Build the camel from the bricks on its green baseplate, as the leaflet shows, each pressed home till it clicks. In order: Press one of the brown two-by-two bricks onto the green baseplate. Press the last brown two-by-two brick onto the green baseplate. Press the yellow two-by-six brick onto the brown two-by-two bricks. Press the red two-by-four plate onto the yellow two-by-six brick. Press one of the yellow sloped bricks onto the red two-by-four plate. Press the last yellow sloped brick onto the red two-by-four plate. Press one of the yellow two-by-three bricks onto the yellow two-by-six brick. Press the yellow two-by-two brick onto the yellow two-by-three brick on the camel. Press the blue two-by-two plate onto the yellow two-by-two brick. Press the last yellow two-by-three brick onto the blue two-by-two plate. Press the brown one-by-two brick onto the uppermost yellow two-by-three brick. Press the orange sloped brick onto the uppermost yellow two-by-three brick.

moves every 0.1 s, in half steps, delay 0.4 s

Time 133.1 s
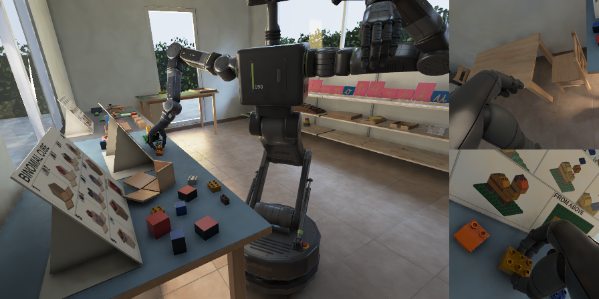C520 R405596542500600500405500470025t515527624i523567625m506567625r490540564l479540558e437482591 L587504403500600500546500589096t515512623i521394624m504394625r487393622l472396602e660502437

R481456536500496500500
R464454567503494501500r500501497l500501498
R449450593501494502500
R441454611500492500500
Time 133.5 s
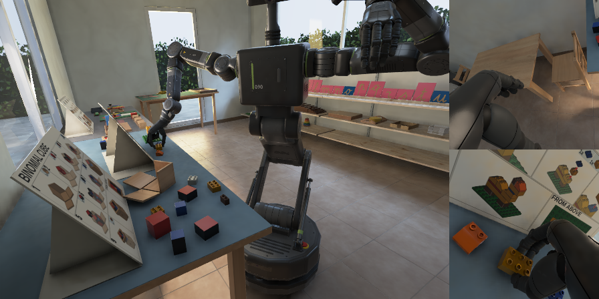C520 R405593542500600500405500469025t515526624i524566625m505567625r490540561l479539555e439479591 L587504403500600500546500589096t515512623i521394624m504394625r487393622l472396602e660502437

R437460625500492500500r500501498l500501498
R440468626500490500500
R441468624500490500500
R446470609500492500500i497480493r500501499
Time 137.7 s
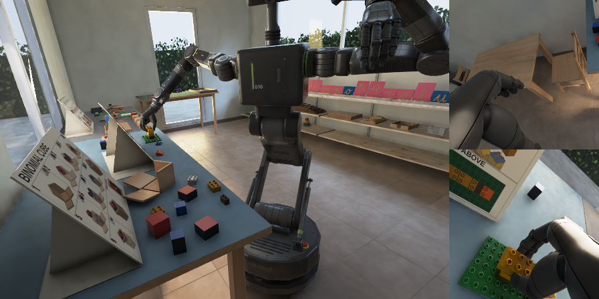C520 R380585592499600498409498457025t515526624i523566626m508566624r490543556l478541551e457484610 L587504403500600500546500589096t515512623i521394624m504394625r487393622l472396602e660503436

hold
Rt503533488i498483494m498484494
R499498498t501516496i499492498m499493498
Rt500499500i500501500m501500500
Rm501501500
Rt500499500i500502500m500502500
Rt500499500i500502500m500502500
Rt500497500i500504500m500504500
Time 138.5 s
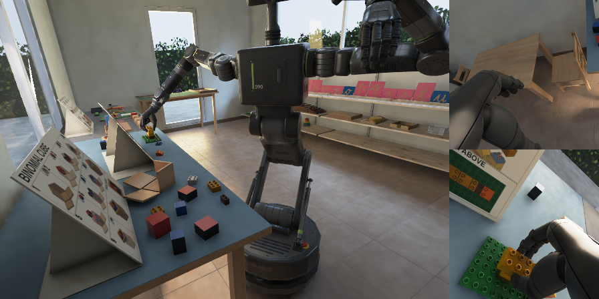C520 R380585591499600498410498457027t515524624i523567626m508567625r490543556l478541551e457484610 L587504403500600500546500589096t515512623i521394624m504394625r487393622l472396602e660502436

Rt500492500i500507500m499508500r500498503l500500503
Rt500494500m499506500r500497504l500499503
Rt500497500m499503500r500499505l501498506
Rr500499503l500499504
R502488499t500501500m499500500l500500503
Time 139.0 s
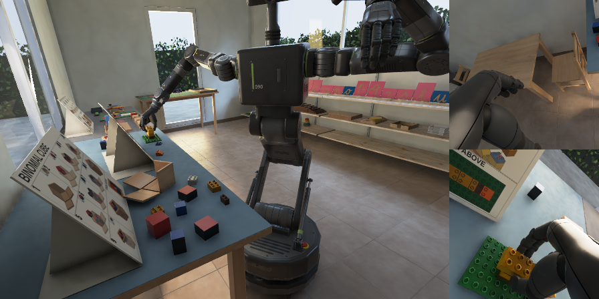C520 R380585591499600498410498457037t515520624i523572626m508573625r490543557l478541551e457484610 L587504403500600500546500589096t515512623i521394624m504394625r487393622l472396602e660502436

R502474499r500500502l500500502
R502464499502500499500r500500502
R503466497
R501476497502500499500r500500502l501500501
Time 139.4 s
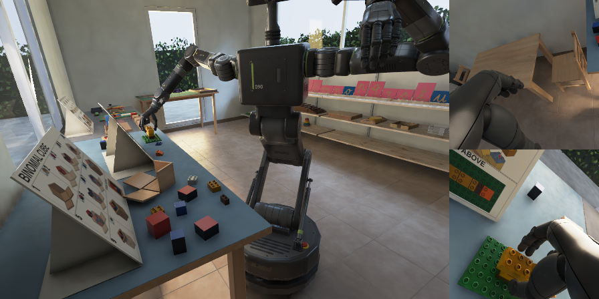C520 R380584591499600498410498457044t515517624i523576626m507576625r490540562l478540557e457484610 L587504403500600500546500589096t515512623i521394624m504394625r487393622l472396602e660502436

Rr500500502
Rr500500502
hold
hold
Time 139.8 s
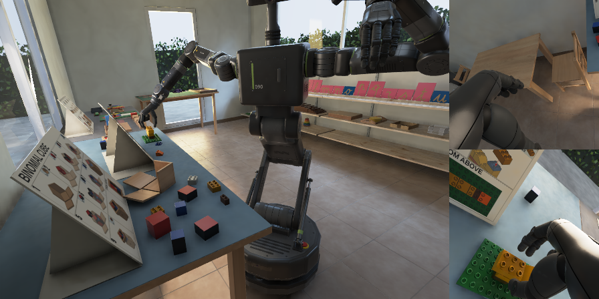C520 R380578592499600499410499457043t515518624i523576626m506576625r490540564l478540559e458478609 L587504403500600500546500589096t515512623i521394624m504394625r487393622l472396602e660502436

Rt500504500i500495500m500497500
R499498496502500499500t500510500i500490500m500491500
R499500498t500512500i500487500m500488500
Rt500511500i500488500m500488500
R501502502503500501500t500509500i500493500m500495500
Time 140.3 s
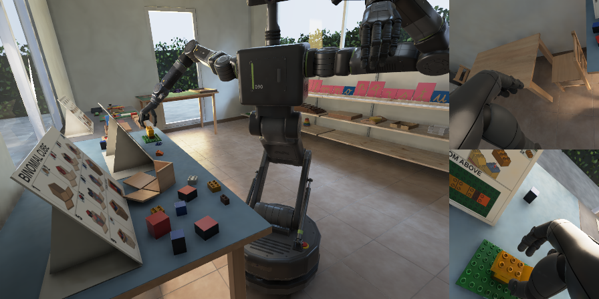C520 R380578592500600499409499458041t515518624i523574626m506575625r490540566l479540559e458478609 L587504403500600500546500589096t515512623i521394624m504394625r487393622l472396602e660502436

R500506500t500504500i500496499m500495500
R500512500t500500499i500498499m500499500
R499512498t500505498i500496499m500496499r500500499
R500512500t500501500i500501500m501500500r500500501
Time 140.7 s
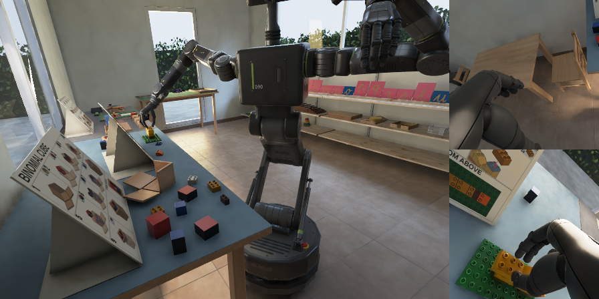C520 R380579592500600500409500458014t515532625i523560626m506562625r490540566l479540559e458478609 L587504403500600500546500589096t515512623i521394624m504394625r487393622l472396602e660502436

R502514499t500506499i500498499m500498499r499500500
R502516499t501508498i499496499m500496499r500500497l500500498
R504520499t501509497i499495499r500500497
R504524499t501510497m500496499r500500497l500500497
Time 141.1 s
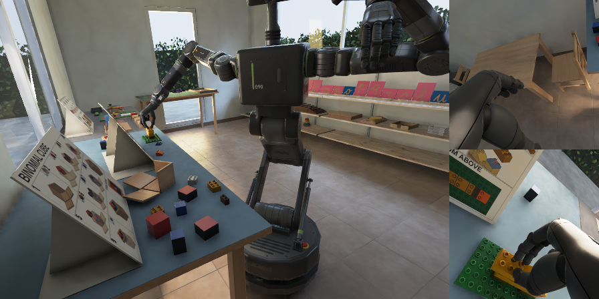C520 R380581592499600500409499458008t515536624i524558625m507559625r490540566l479540559e457480609 L587504403500600500546500589096t515512623i521394624m504394625r487393622l472396602e660502436

R504528499r500500497
R504534499t501508498i499496499m499500500l501501498
R496502499500500500500t500506498i500497499m500502500r500500497l501501498
Rl500501498
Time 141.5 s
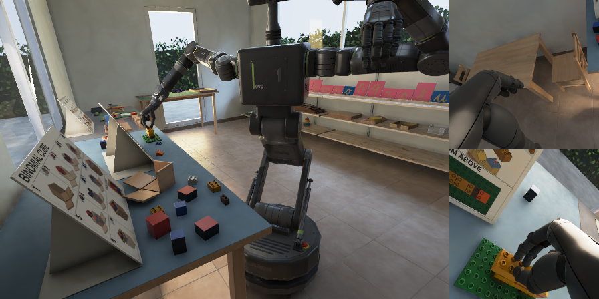C520 R380581592498600500409498458005t515536624i523558625m506555624r490540563l479540557e458481610 L588505402500600500546500589096t515512623i521394624m504394625r487393622l472396602e660502437

Rr500501497l500500498
Rt500503499m500499500l500500498
Rt500502500r500501498l500501498
hold
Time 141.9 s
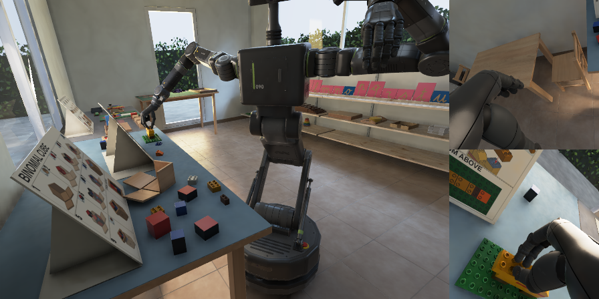C520 R380581592497600499409497459000t516541622i523555624m506556623r490540560l479541554e458481610 L587505403500600500546500589096t515512623i521394624m504394625r487393622l472396602e660503436

Rt499493502i501505502m500503502r500499509l501498507
Ri501506502m500504502
Rt500493502i501507503e490492491
Rt500494502l500500502
